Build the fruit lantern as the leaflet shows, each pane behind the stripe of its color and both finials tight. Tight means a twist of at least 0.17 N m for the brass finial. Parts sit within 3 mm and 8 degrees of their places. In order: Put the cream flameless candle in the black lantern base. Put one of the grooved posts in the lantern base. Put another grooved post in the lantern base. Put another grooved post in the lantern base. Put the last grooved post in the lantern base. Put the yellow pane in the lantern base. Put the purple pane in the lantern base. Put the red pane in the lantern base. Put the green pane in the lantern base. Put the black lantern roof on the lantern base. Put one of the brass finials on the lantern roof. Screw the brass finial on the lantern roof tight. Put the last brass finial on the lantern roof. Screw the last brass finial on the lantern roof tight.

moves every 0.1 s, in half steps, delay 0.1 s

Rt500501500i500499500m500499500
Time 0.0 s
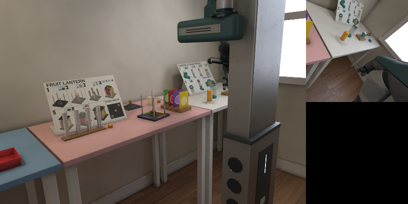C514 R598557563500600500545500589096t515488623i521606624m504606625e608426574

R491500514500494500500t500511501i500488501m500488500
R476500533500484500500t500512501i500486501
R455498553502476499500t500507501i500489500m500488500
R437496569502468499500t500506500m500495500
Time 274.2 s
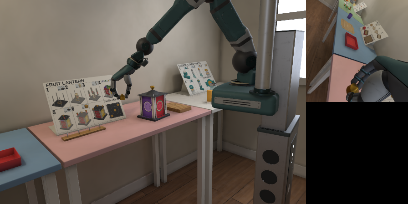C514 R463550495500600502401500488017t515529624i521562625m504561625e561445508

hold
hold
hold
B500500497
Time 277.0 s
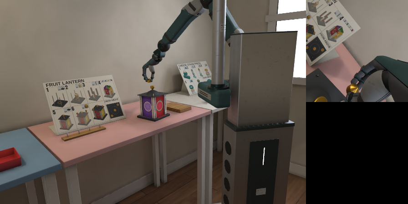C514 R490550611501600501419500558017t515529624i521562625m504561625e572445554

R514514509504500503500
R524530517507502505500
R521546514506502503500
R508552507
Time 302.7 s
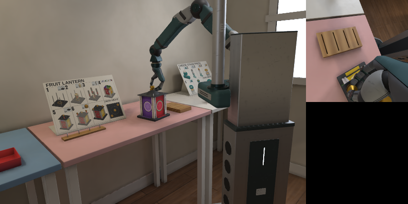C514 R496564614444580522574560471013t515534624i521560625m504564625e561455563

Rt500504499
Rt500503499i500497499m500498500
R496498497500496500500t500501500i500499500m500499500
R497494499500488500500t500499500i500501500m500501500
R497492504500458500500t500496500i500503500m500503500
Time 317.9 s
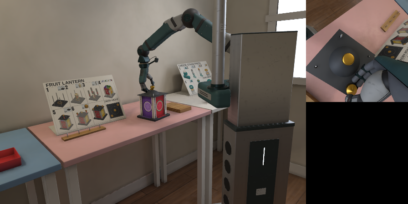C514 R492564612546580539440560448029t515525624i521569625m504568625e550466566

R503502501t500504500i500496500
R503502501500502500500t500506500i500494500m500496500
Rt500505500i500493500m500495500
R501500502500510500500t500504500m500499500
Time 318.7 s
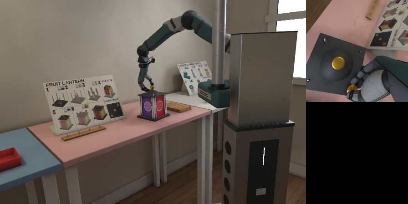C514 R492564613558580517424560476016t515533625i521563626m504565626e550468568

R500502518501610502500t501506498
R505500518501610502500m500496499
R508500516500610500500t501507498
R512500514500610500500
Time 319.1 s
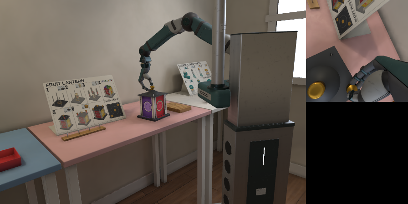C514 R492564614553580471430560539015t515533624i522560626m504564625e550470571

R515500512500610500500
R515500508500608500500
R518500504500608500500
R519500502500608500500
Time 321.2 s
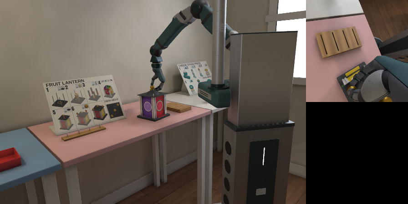C514 R496564614444580522575560471009t517537623i522558625m504564625e561455563

R495494507500424500500t498488501i500509500m500505500
R498498513500408500500i500507500m500504500
R496500513500404500500i499505500
R493500513500404500500i499501500
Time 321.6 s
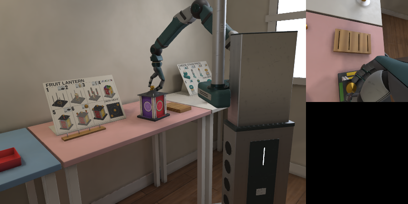C514 R495563614441580489579560515028t515526624i522569625m504568625e562456566

R492500511500404500500i500499500
R491500509500402500500
R488500508501400502500
R488500506501398502500
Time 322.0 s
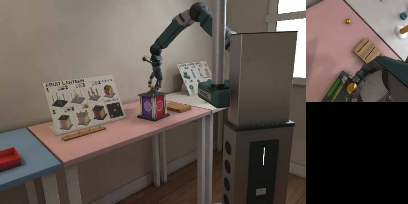C514 R494563615459580456555560558029t515525624i521569625m504569625e560459569

R488500504500398500500
R487500500500398500500
R485500497500396500500
R486498494501394502500
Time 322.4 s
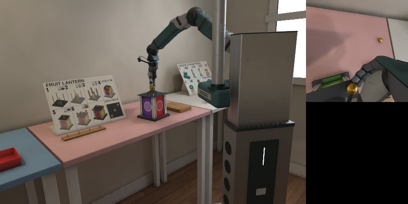C514 R493563615500580440500560580029t515525624i521569625m504569625e557464572

R489500492501392502500
R490500489500392500500
R491500487500392500500
R493500486500392500500
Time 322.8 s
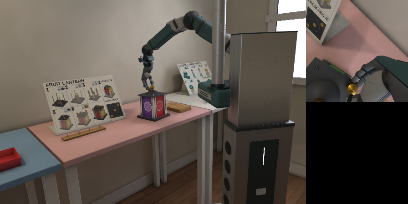C514 R492563614547580462438560550029t515525624i521569625m504569625e551469571

R499500485500392500500
R502500486500392500500
R504500487500392500500
R506504486500392500500
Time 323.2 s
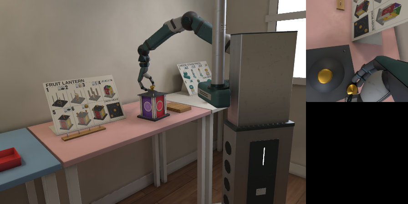C514 R492563613560580502420560498029t515525624i521569625m504569625e550469569

R509504486500400500500
R508504494499436498500
R502500499
hold
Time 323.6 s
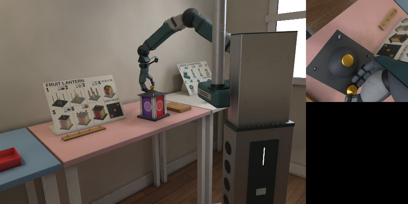C514 R493564612546580539439560449029t515525624i521569625m504568625e550465566

hold
R503502501t500505500i500496500m500495500
R504504503500502500500
Rt500505500i500496500m500495500
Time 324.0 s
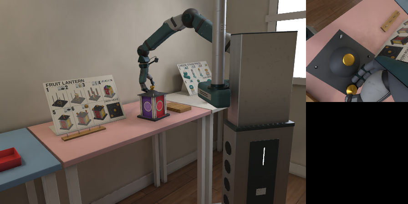C514 R493564612546580539440560448027t515526624i521568625m504567625e550466566

R501502502500510500500t500504500i500496500m500499500
R497502506500544500500t500504500i500496500m500501500
R495500512500582500500t500504500i500495500m500501500
R495502516500604500500t500504500i500495500
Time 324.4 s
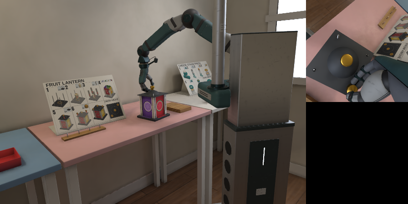C514 R492564612553580528430560462017t515532624i521562625m504565625e550468567

R498500517500610500500t500501500i500499500m500499500
R500500518501610502500t501505498i499497498m500498499
R503500519501610502500t501506498m500497499
R507500517500610500500
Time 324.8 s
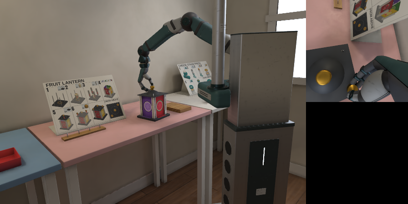C514 R492564613559580487422560517015t515533624i522561625m504566626e550470570

R510500515500610500500
R514500513500608500500
R516500510500608500500
R519502506500608500500i500497500
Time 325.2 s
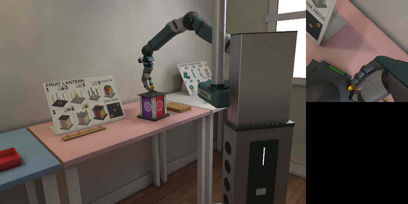C514 R492564615532580449458560568014t515534624i521560624m504565625e553468573

R522502502500606500500
R520502499500604500500
R518502495500602500500
R517502493499602498500
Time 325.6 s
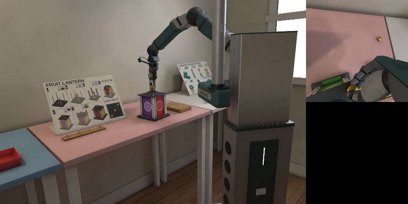C514 R493564616486580442518560578013t516534624i521560625m504565625e558463571

R517502489499600498500
R515502485499598498500
R511502486499598498500
R508502485499598498500
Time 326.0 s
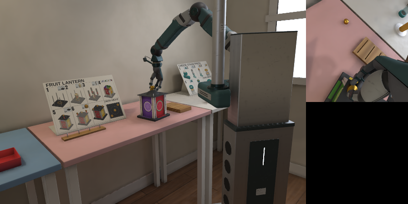C514 R495564615447580471570560538013t516534624i522560625m504564625e561457567

R506502481500596500500
R503502480500594500500
R498502483499588498500
R499502489499556498500
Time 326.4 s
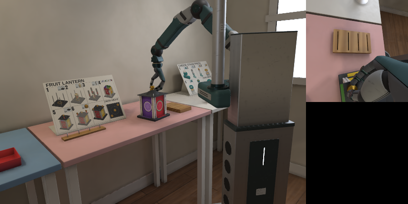C514 R496564614440580508579561490013t516534624i521559625m504564625e562455564

hold
hold
R498502496
Rt500504499
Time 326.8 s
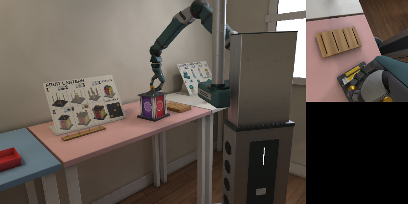C514 R496564614444580522574560471013t516534624i521559625m504565625e561455563

R496498497500496500500t500501500i500499500m500499500
R496492497500492500500t500499500i500501500m500501500
R497484499504478503500t500497500i500503500m500503500
R499478503506460508500t500494500i500505500m500505500
R501478506512436510500t500491500i499508499m500507500
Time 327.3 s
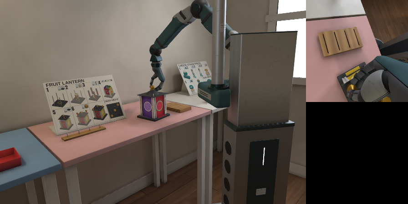C514 R495563614442580518576561476016t516533624i522563626m504566625e562454563

R500482509516418510500i499508499m500503500
R498484510521410510500t499495500i500505500
R497488508524408508500
R495490507527408504500
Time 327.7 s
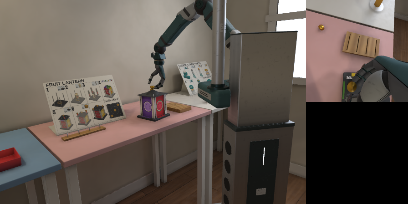C514 R495558614434574488568566533032t515524624i521571625m504571625e568450561

R495492507530408500500i500499500
R494494505531408500500
R494496501535408498500
R493498499538408496500
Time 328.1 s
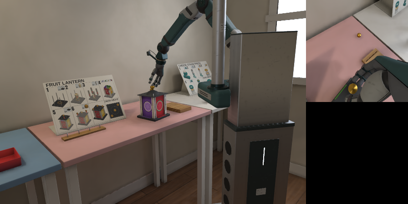C514 R494557615448578466534555576032t515524624i521570625m504571625e569449561

R490500498541408492500
R491504496542408490500
R492508493545410488500
R493510490549410486500
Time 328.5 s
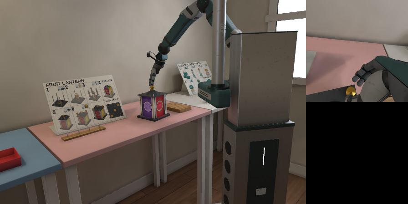C514 R494558614482593467468526591032t515524624i521570625m504571625e569449561

R494514488551410485500
R495520487554412483500
R497524486554416483500
R498526488546432485500
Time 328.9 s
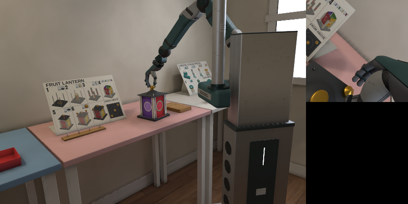C514 R494561614503600496423505564032t515524624i521570625m504571625e568449559

R500526491534452487500
R500516496519474493500
hold
hold
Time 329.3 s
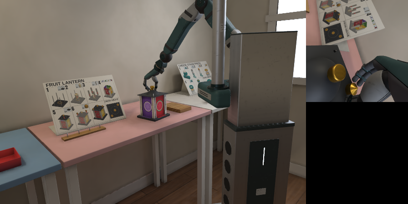C514 R494566613508597525405500531032t515524624i521570625m504571625e566450559

hold
hold
Rt500504500i500496500m500495500
hold
Rt500504500i500496500m500495500
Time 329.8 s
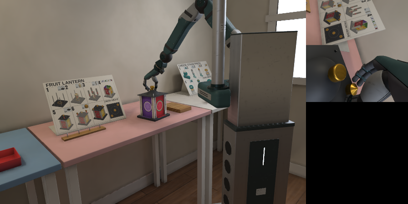C514 R494565613508597524405500531030t515524624i521569625m504570625e566450559

Rt500503500i500496500m500495500
Rt500503500i500496500m500495500
Rt500499500i500496500m500495500
Rt499500500i500499500m500499500
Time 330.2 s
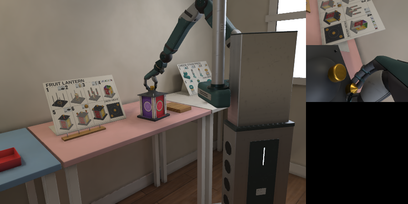C514 R494565613508597524405500531021t515527624i521564626m504562626e566450559

Rt500505499i500498499m500499499
Rt501510498i499496499m500498499
Rt501511497i499494498m500497498
hold
R500500500t501510498i500493498m500496499
Rt501508498i500494498
Rt501506499i500495499m500497499
hold
R500500500498502501500t501511497i499493498m500496498
R500500500496506502500t501517495i499489497m501494498
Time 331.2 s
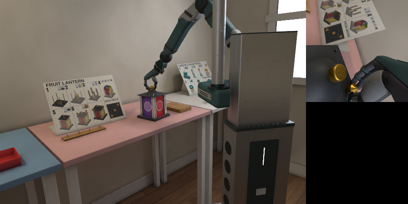C514 R494566613508597524405500531018t515529624i521563625m504562625e566450559

R501498502490514503500t502518495
R502498504483524507500
R501498506480528508500
R501498506480530510500t503519494i500488496m500493497
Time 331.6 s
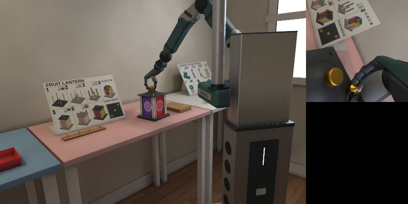C514 R494566613507599514410500543017t514530624i521562625m504562625e566450559

R503498505481532512500t504521493i499487495m500492497
R503498505482532514500t506524492i499486495
R503498505482532514500t507525491m500491497
R505496506482532514500t508525491i499486495
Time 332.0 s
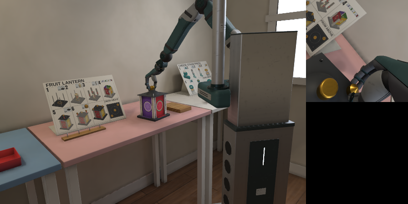C514 R494566613498600498424500565016t511530624i521561625m504561625e567450560

R505498504483532515500
R505498504484532517500
R506498503487530518500
R505498502489528517500t509524491i499485494
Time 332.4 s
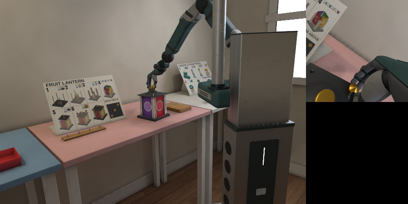C514 R494566613484598489441500581015t512531624i521561625m504561625e568450561

R504498503491520514500
hold
R501498502498504501500
hold
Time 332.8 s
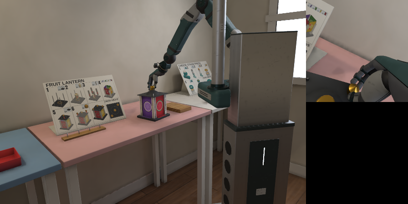C514 R494566614478597487448500585015t512531624i522561625m504561625e568450561

Rt510524491
Rt505513496i499492497m500496498
Rt499500500i500499500m500499500
Rt499498500i500502500m500502500
Rt500497500i500504500m500505500
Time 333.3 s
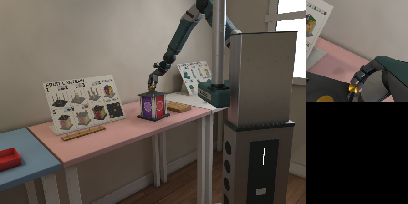C514 R494566614478597487448500586017t512530624i522562625m504561625e568450561

R502498499500500500500t502495500i500507500m500508500
Rt503496500i499506500
Rt503498500i499503500
hold
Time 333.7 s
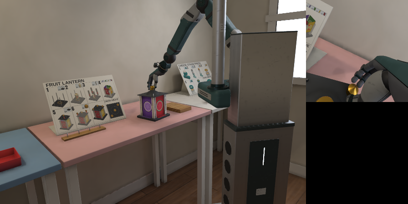C514 R494565614478597487448500586030t514524624i522569626m504569625e568449561

Rt501501500
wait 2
R497498499505490493500
R497496499511476486500
R496498497518462477500
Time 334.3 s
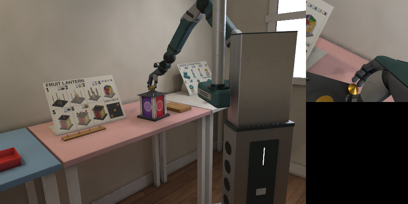C514 R494565614480597487446500584029t515525624i521569625m504569625e568449561

R495498496523452475500
R495500494527448475500
R494500492531446477500
R496500493530450480500
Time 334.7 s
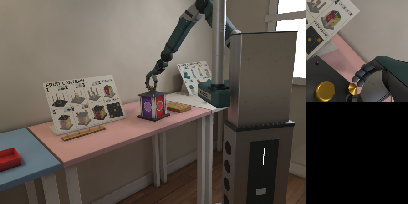C514 R494565614500600500422500562029t515525624i521569625m504569625e567450560

R499500494528456485500
R499502494520468492500
R500502496513482495500
R499502498505492497500
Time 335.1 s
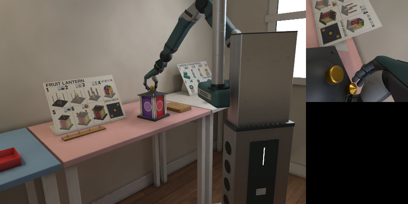C514 R494565613507597522406500534029t515525624i521569625m504569625e567450559

hold
R500500500500500500500
hold
Rt500504500i500495500m501495500
hold
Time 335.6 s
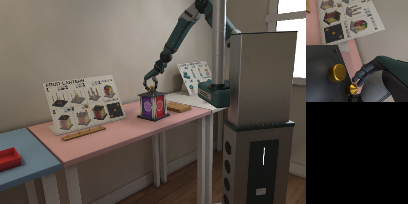C514 R494565613508597524405500531029t515525624i521569625m504569625e566450559

Rt500504500i500494500m500495500
Rt500499500i500494500m500495500
Ri500494500m500495500
Ri500499500m500495500
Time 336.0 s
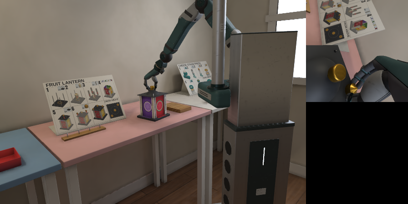C514 R494565613508597524405500531021t515527624i522563626m504563626e566450559

Rt500504500i499497499m500500499
Rt501508499i499495498m500499499
Rt501511497i499492497m500497498
R502500499t501508498
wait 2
R503500501496504502500t501515496i500488496m500495498
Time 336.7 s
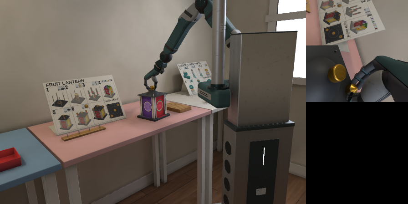C514 R494565613508597524405500531018t515529624i521561625m504562625e566450559

R503498501492510502500t502524492i499482494m501492497
R502498504487518505500t502525491i499482493m501491496
R502498504481526507500t502525491i499480492m501490496
R503498505480530510500
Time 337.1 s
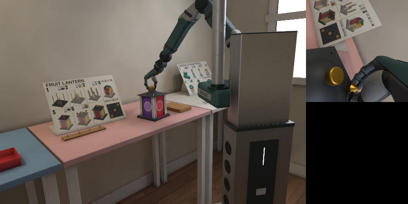C514 R494565613507598517408500540016t514530624i521561625m504561625e566450559

R503498505481532512500
R505498504481532512500t505526490i497483493
R505498504481532512500
R505498504482532514500
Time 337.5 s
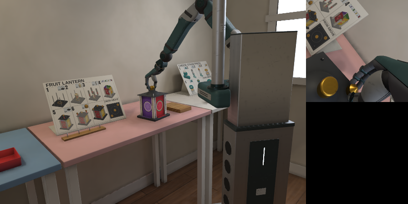C514 R494566613501600501420500560015t512530624i523559625m505561625e567450560

R505498504483532515500
R506498503484532517500t510525491
R507498505484532517500
R507498505486530516500
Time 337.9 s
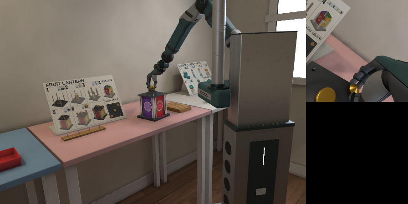C514 R494566613488599491436500577014t510531623i523559625m504562625e567450560

R506498503489526517500t512525491i497482492m500489496
R505498502494516510500
R505498502497506504500
hold
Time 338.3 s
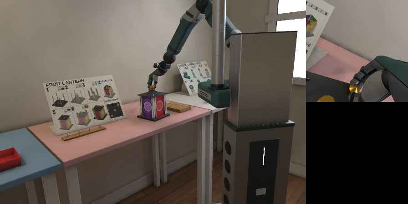C514 R494566613478597487448500585015t511531624i521560626m504561625e568450561

Rt512525491m501490497
Rt509519494i499486495m501492498
Rt503507498i500495498m500497499
Rt499499500i500501500m500501500
Rt499497500i499503500m500503500
Rt499495500i499504500m500505500
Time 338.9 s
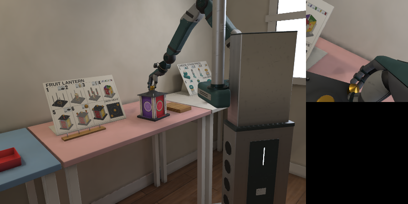C514 R494566613478597487448500585017t512530624i522562626m504562625e568450561

Rt502494500i499507499m500507500
Rt503497501i499506499m500504501
Rm500502500
Rt502501500i500501500
